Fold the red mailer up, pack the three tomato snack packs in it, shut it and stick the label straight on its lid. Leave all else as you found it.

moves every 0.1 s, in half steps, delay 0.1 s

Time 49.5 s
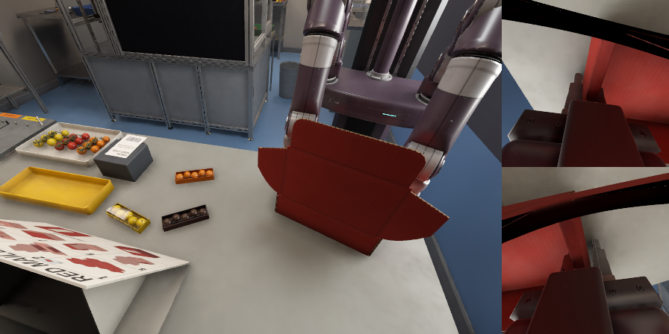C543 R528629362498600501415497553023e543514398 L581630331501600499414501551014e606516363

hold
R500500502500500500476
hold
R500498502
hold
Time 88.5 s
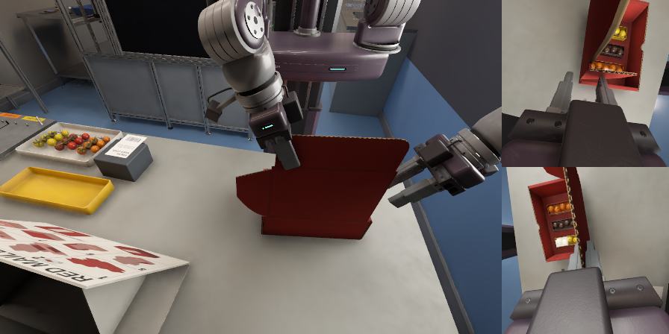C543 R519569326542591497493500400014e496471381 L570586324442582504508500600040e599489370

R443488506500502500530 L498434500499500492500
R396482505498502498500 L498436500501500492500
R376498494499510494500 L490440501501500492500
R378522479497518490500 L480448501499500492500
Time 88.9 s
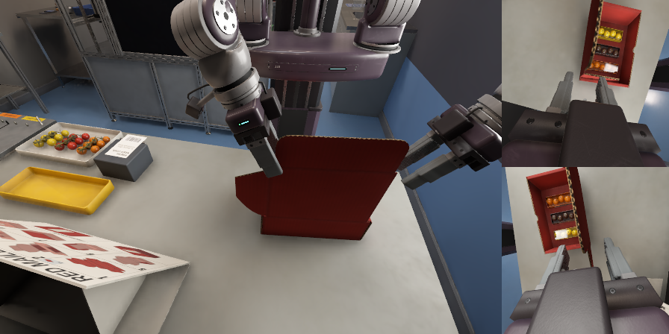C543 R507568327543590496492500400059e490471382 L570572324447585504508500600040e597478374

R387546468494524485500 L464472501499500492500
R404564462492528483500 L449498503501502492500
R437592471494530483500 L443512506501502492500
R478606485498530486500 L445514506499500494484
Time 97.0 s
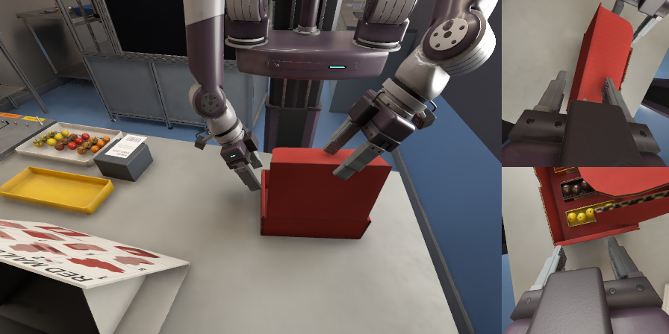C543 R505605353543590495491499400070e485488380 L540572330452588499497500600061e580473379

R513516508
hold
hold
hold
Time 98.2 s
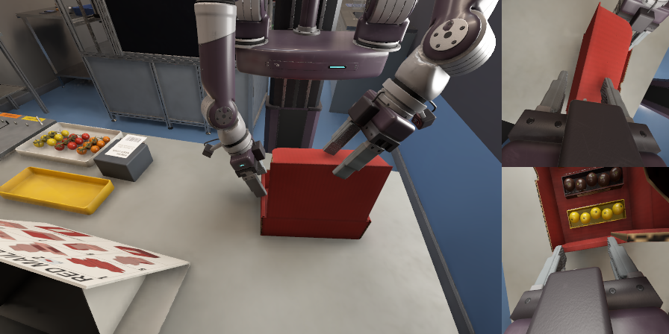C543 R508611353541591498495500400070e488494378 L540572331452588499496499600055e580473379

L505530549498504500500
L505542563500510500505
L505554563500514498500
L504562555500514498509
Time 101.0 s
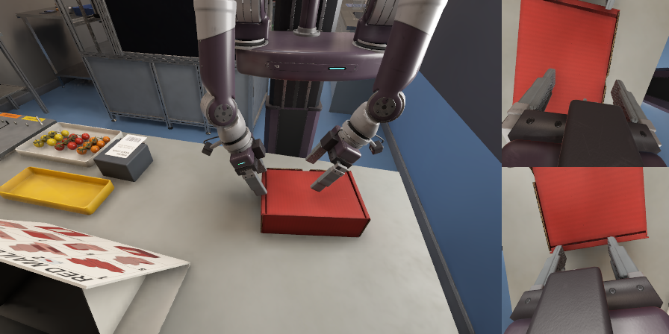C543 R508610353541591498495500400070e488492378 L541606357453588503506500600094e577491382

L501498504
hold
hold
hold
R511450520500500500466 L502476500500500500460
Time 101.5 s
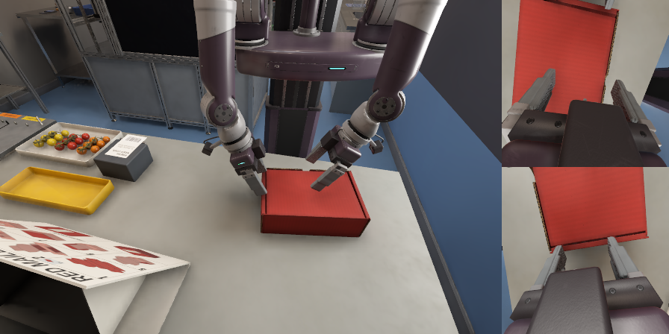C543 R508610353541591498495500400070e488492378 L541606357453588503506500600094e577491382

R523402540 L502454502500500500460
R529384549 L503464507500500500460
R527388548500498500500 L501488504500500500460
R523410538 L500500502500500500460
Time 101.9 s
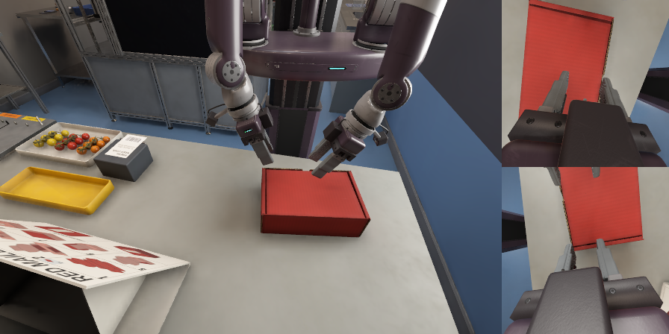C543 R512590361540591497494499400036e491476387 L541599357453588503506500600038e578486384

R517438525 L500500500500500500478
R508466513
Re500488498 Le500500502
hold
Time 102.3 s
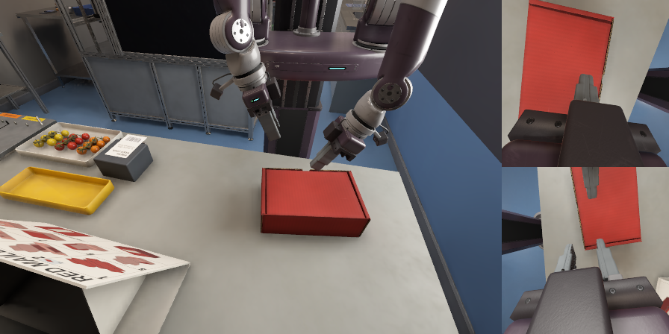C543 R515579365540591498495500400036e494464398 L541599357453588503506500600000e578486384

hold
hold
hold
R498500502
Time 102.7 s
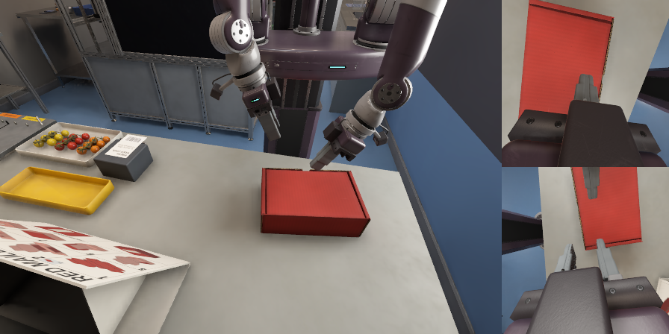C543 R515579365541591498495500400036e494463397 L541599357453588503506500600000e578486384

R484504500499502504500
R462512499501506510500
R434520497500510516500
R404526494499512524500
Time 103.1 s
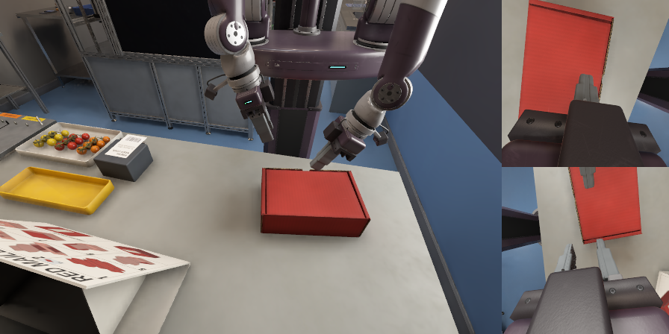C543 R509581365536593497492500400036e493464396 L541599357452588503506500600000e578486384

R376532494498514530500
R351536499497518534500e448518495
R332534504495520538500e439520503
R315532510490520543500
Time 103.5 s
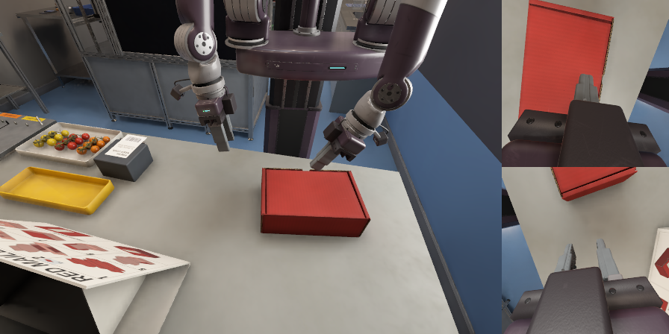C543 R480588364515599493481496402036e483467394 L541599357453588503506500600000e578486384

R310528517486522542500
R306524527480522540500
R311520538475520537500e410530536
R321514553469518534500e401528544
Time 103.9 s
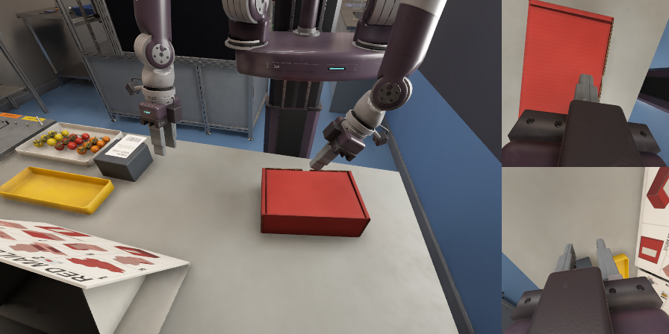C543 R438594367485597482469478408036e467472398 L541599357453588503506500600000e578486384

R344512563464516523500
R366502562461516519500
R396498566458512512500
R431496571455510504500e439540600 Le500500498
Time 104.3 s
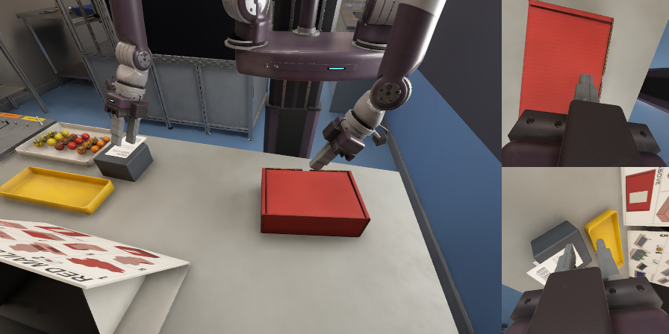C543 R407596380469586459465450421036e445479410 L541599357453588503506500600000e578486384

R459494573452506497500e452542608 Le501500496
R480490572450500495500e458546613 Le499500496
R490488571452492499500
R492488570454484512500
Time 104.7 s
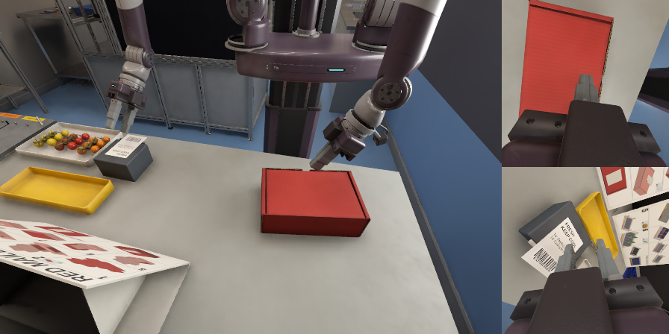C543 R399595396470567432462426444036e434488433 L541599357452588503506500600000e578486384

R496486570456480522500
R508484570460480527500
R519484567466484525500
R524486558471488522500
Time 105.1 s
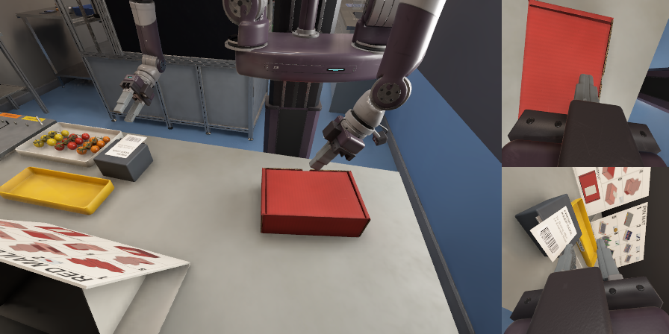C543 R399593411473539412482408465036e430501456 L541599357453588503506500600000e578486384

R525488548477490517500
R522492533484492512500
R513494520489496507500
hold
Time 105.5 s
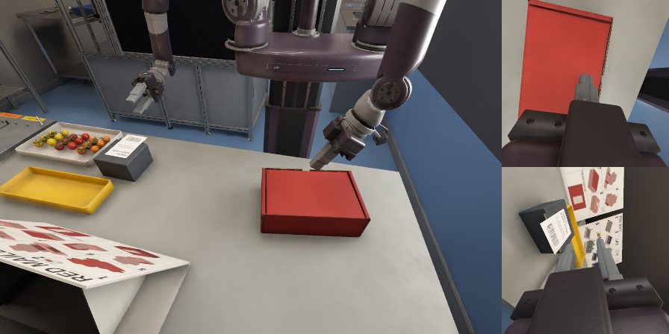C543 R404591421476522406494403479036e432510469 L541599357453588503506500600000e578486384

R502498500
R502500500500500502500
hold
R502502500 L502500500
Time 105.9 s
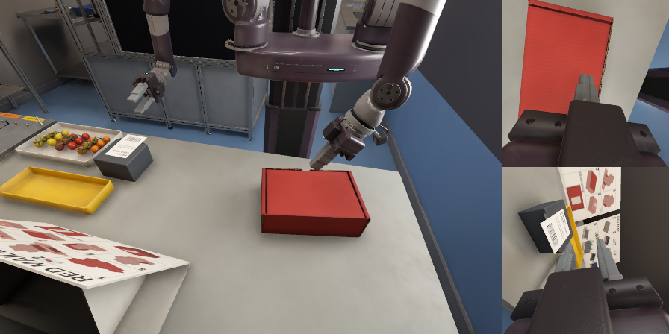C543 R404591421476521405495402480036e432512470 L541599357453588503506500600000e578486384

R501540494
R500588488
R500596486
R502576486
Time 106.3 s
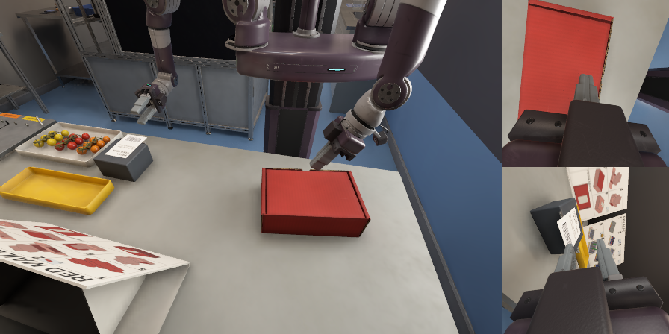C543 R404603420476520405495402481036e431521469 L541599357453588503506500600000e578486384

R498546471
R491520450
R491506450
R493500467502500500485
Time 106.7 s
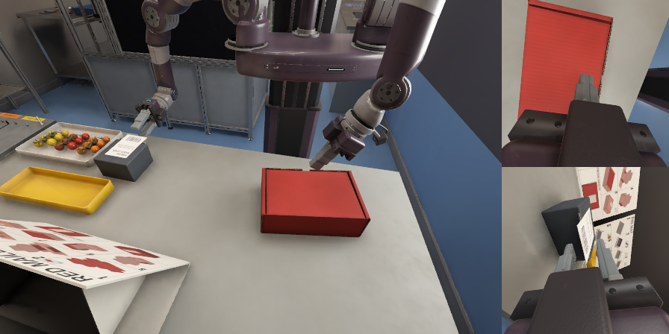C543 R402612412476520405495402480036e430533464 L541599357453588503506500600000e578486384

R496498485
R501496496
hold
R502498500500500500479
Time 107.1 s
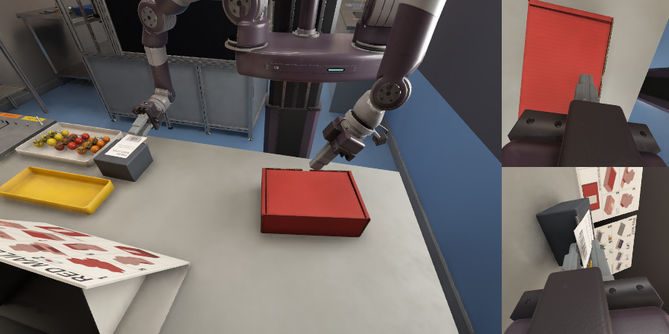C543 R401612409476521405495402480021e428532460 L541599357453588503506500600000e578486384

hold
hold
hold
R502496500
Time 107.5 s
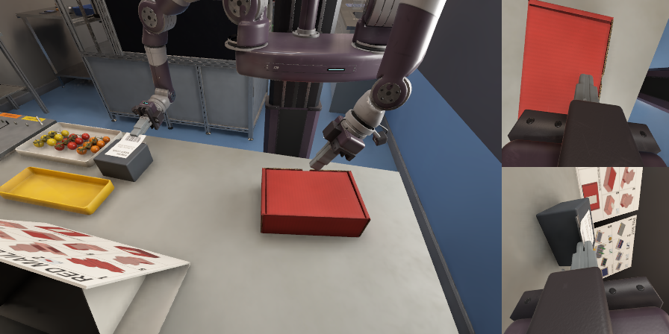C543 R402612409476521405495402480000e428532460 L541599357453588503506500600000e578486384

R502478500
R502454500
R502428500
R506410499
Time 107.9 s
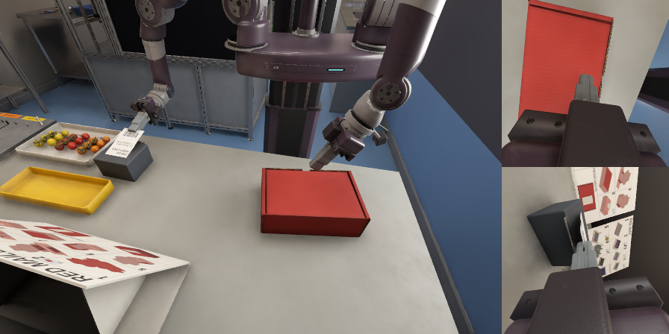C543 R401605409476521405495402479000e428527460 L541599357453588503506500600000e578486384

R542428474500496500500
R587464442500490500500
R609486427498486500500
R614494423498486500500
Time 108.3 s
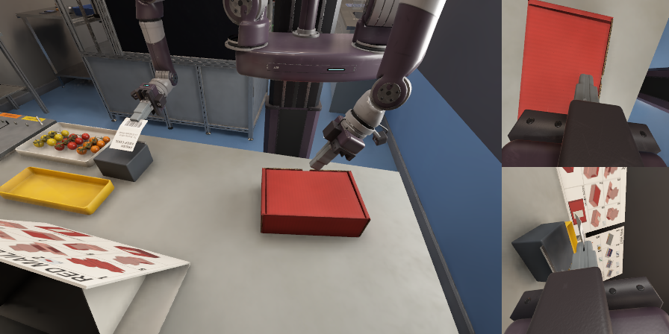C543 R413593401480522405496402479000e429512456 L541599357453588503506500600000e578486384

R616496424498486500500
R616496426500486500500
R617498428500486500500
R618498426500486500500
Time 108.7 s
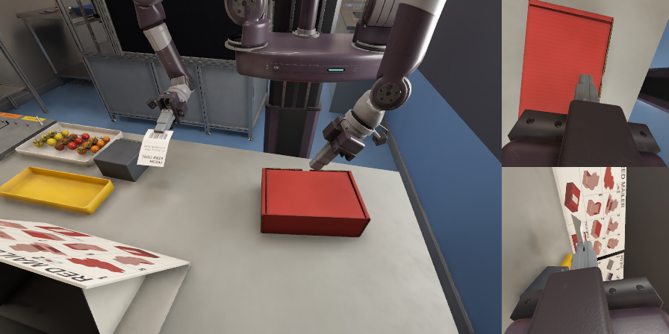C543 R437593384489522403498402479000e431513443 L541599357453588503506500600000e578486384

R616498426498488500500
R618498426498488502500
R617498428500486502500
R617498430500486500500
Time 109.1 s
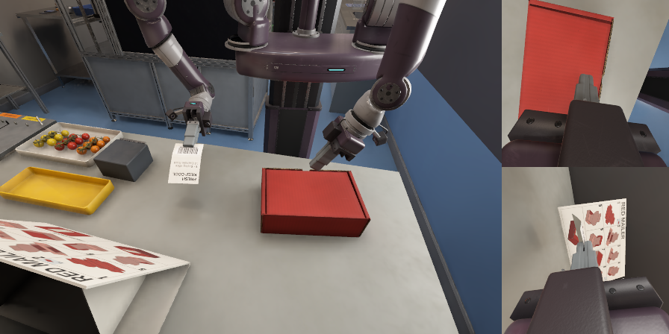C543 R462593367498521402500402479000e438517418 L541599357453588503505500600000e578486384

R615500430500488500500
R615500430500488502500e662504355 L504498499
R617496430500488502500e678496386 L525498465500486500500
R617496430498488500500 L549498422500468500500
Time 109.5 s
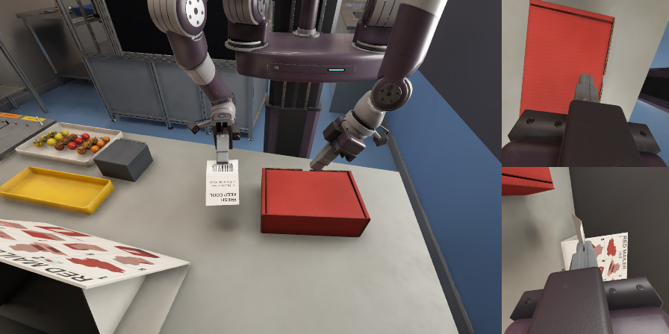C543 R486593350507522403502402478000e465518385 L542599356453588502504500600000e578486383

R617496428498488500500 L563498398500458498500
R618496426500488500500 L566498394500456498500
R615496428500488500500 L565498396500456498500
R613496429500488500500 L565496396498456498500
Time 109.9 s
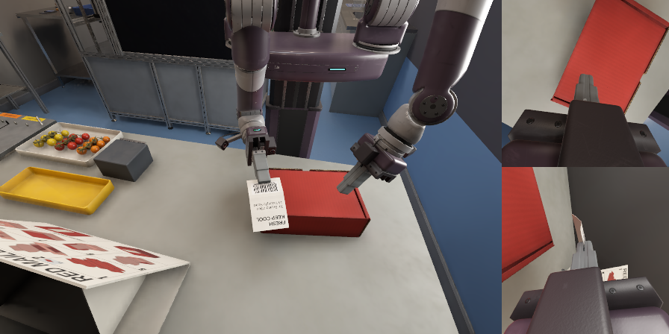C543 R511592333516521404504402479000e500514373 L555599334455588489474499597000e585488376

R611498429500488500500 L566496394499456496500
R613498427500488500500 L566496394499456496500
R613498427502486500500 L566498392498456498500
R613496429502486500500 L566498394498456498500
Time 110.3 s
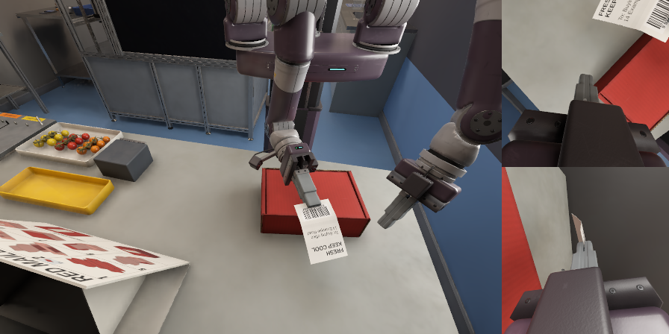C543 R536592317524520405506402481000e520512374 L570599310462589476444499583000e591492368

R595498443502490500500 L555496413498462498500
R568498459502492500500 L541494437498472498500
R537496479 L523496465498484498500
R513496496 L506496489
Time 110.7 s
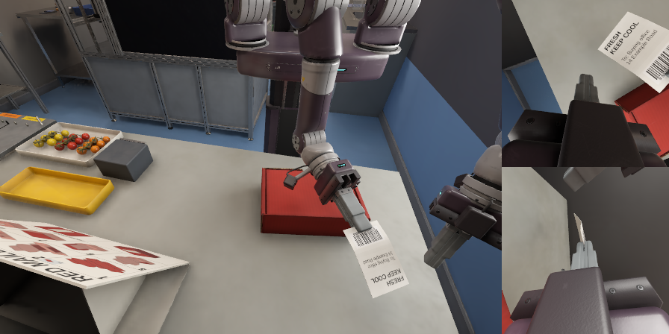C543 R554592304530521407507402480000e529513374 L581599293469590468426499567000e596497361

hold
hold
hold
hold
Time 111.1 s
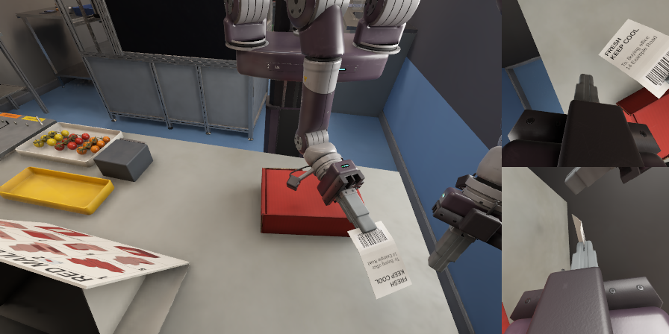C543 R555592305531521407507402480000e530513374 L581599292470590467425500566000e596498361

L498498502
R496498501 L495496503
L495496503
hold
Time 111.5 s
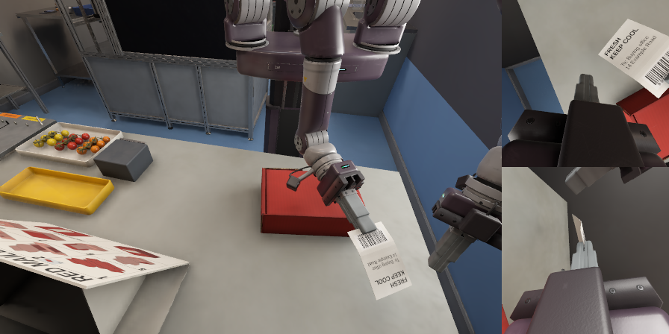C543 R554592304531521407507402480000e530513374 L581599292470590467425500566000e596498361

hold
hold
B498501498
B491505491
B481510480
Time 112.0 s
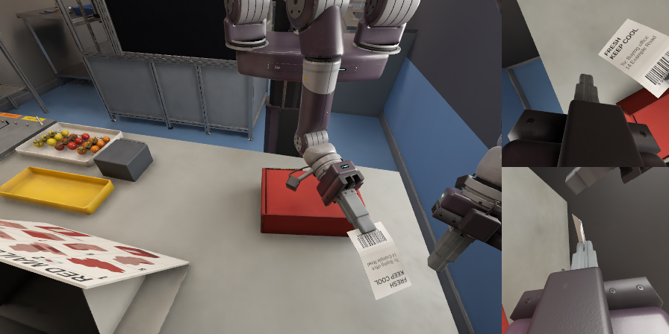C543 R554592304531521407507402480000e529513374 L581599292470590467425500566000e596497361

B470517469
L503494510 B460523459
B453527452
B448530446
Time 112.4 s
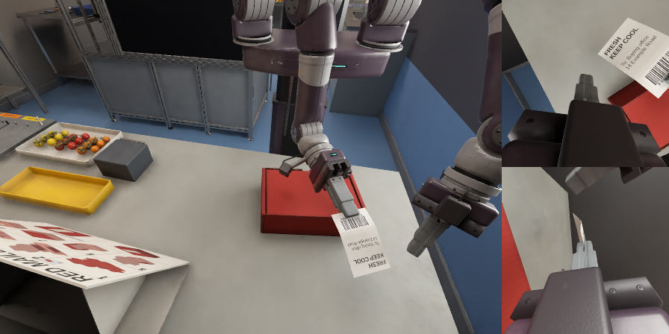C543 R549592316523521405505402479000e531512388 L574599301468590470431500573000e596497368

B447531444
B447531444
B451529449
B456526454
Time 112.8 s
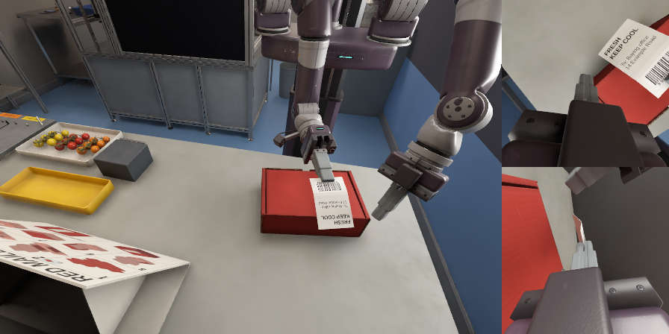C543 R543592339506521402502402479000e536513412 L566599320463590475444500583000e597498382

B463521462
B473515472
B484509484
hold
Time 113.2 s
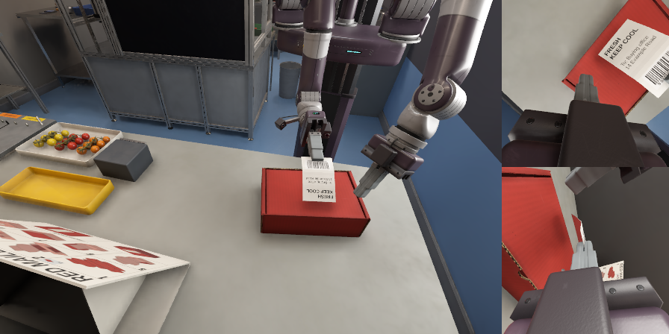C543 R541592355495521402500402479000e543513429 L562599334460590480455500589000e600498392

R494502497
hold
hold
hold
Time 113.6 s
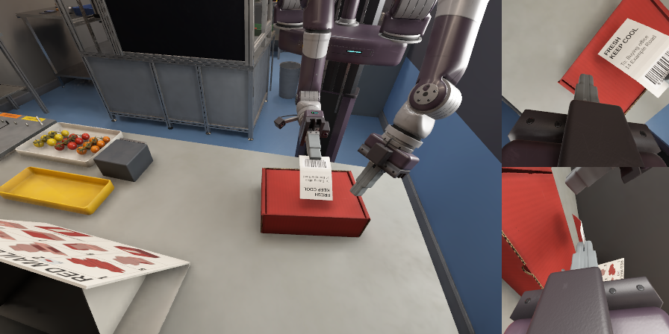C543 R540592356494522403499402478000e543513430 L560599335460590481455500590000e600498393

hold
hold
hold
R499530496 L467504503
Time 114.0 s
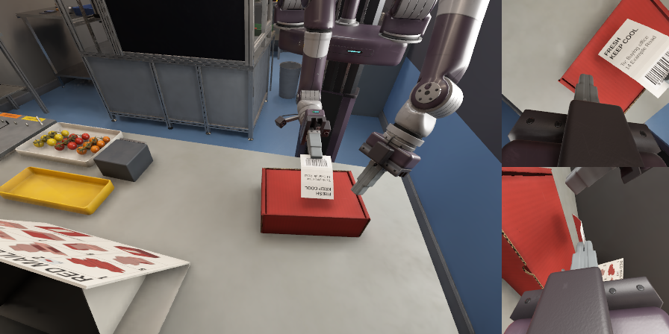C543 R541592356494521402499402479000e544513430 L561599335460590480455500589000e600498393

R501558494498498500500 L439508505
R500560502 L428512506
R498548512 L428514508500498500500
R500538516 L434524509
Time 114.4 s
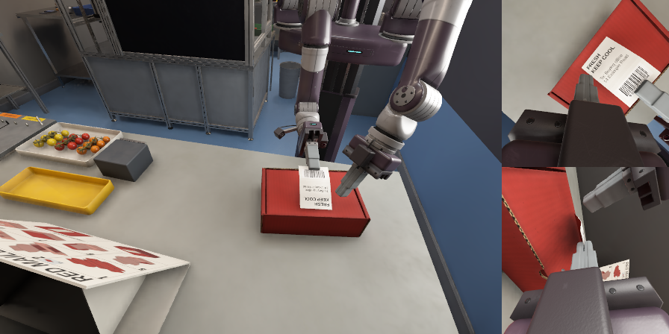C543 R541602355495521402499402479000e544523429 L551601336460590481455499590000e594501393

R500530514 L442534508
R501516508 L455532506
L469526504
L486518502
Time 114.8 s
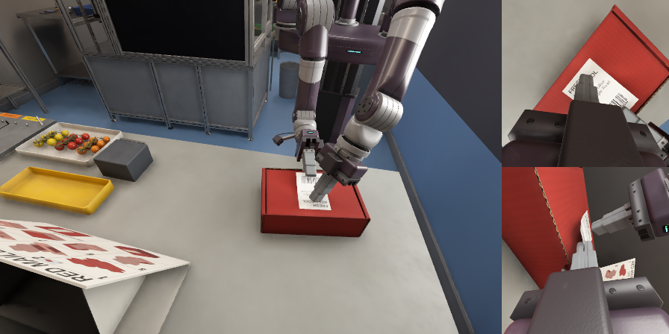C543 R541608357495521402499402479000e544529430 L538608337461590481455499589000e586509393

R500498502500500500514 L497512504
R501496504 L499514504
R499494504 L499516504
R501496508
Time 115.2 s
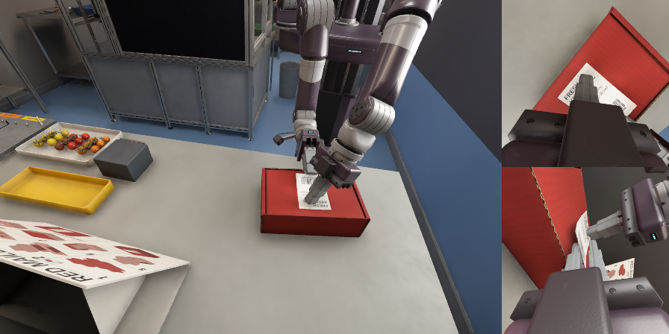C543 R541608357495520402499402480014e544529430 L536609337460590480455500589000e585512393

R500496514 L499514504
R499492536 L499500508
R499486561 L499488518
R502462571 L502486543
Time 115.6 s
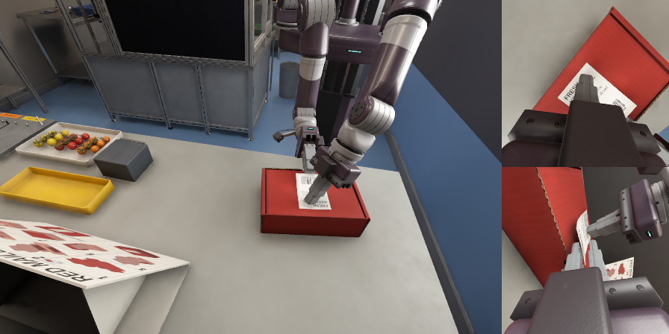C543 R541607361495521402499402479014e544527430 L536609337460590480455500589000e585511394

R498438568500500500536 L504490559498500500500
R469428546 L504502545
R437428517 L501510518
R421430501 L498514502
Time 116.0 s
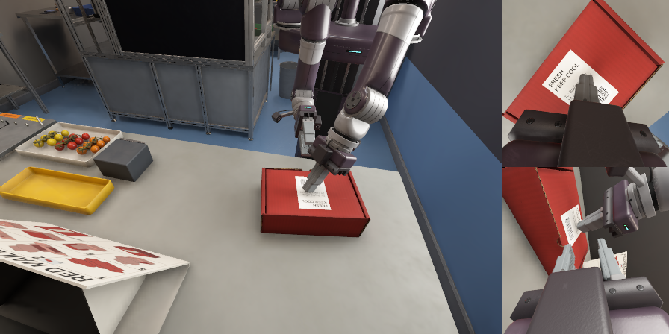C543 R539596375495522403499402478051e542515433 L536608346461590479454500589000e584505398

R423438499 L498512498
R453460501498500500500 L502512502
R484484502 L501512504
L503500510
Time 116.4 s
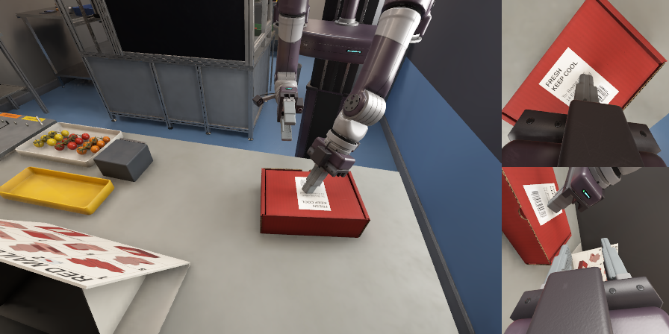C543 R525584375495521402499402479050e529503435 L536610346461590479455500589000e584507397

L503488521
R500498502 L502486541
L504490559
L503502547
